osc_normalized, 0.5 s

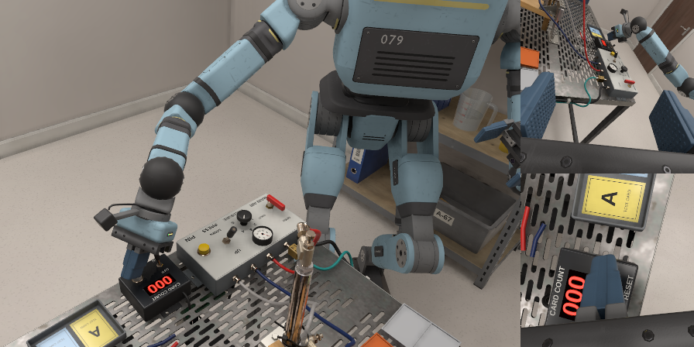R 711 -586 871, 54 -24 -81, -40 -92 0, 0. L 537 69 1061, 39 -92 -9, -85 -40 34, 94. Camera 1249 -382 1501, -81 1 -59, -4 100 7

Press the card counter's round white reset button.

[-0.138, 0.063, 0.535, -0.030, -0.077, -0.001, 0.12, 0.000, 0.000, 0.000, 0.000, 0.000, 0.000, -1.00]
